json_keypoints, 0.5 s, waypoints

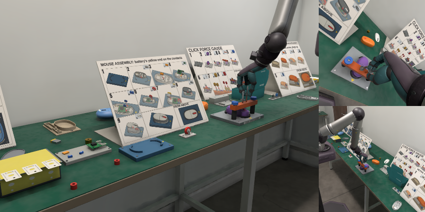R 457 -9 913, -5 -7 -100, 100 0 -5, 11, tips 15 32 124, 24 58 125, 6 58 126, -10 43 57, -21 41 52. Base. Camera -227 1056 1187, 73 -63 -27, -65 -76 1
{"arm": {"points": [463.1, -0.6, 1032.1, 441.7, -8.8, 913.3, 472.4, -8.8, 911.8], "thumb": [15.3, 32.1, 124.5], "index": [24.0, 57.6, 124.8], "middle": [6.0, 58.2, 125.6], "ring": [-9.7, 42.7, 57.4], "little": [-21.5, 41.0, 52.1]}, "base": [0.0, 0.0, 0.000]}

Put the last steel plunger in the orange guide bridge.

{"arm": {"points": [462.5, -1.6, 1017.7, 447.7, -8.4, 898.4, 467.7, -8.4, 897.6], "thumb": [15.3, 39.3, 122.5], "index": [23.4, 55.1, 123.9], "middle": [6.4, 52.3, 122.9], "ring": [-9.9, 42.2, 57.0], "little": [-21.1, 41.0, 52.2]}, "base": [0.1, 0.2, 0.000]}
